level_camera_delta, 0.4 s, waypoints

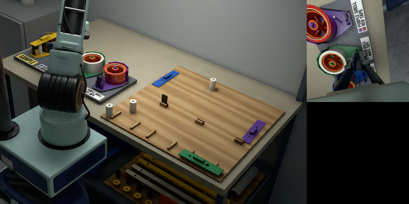R -248 883 1505, 0 100 -1, -61 -1 -79, 12. Base. Camera 954, 4 57 82, 100 -7 0

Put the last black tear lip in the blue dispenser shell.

R518451491499500501504 B500500500
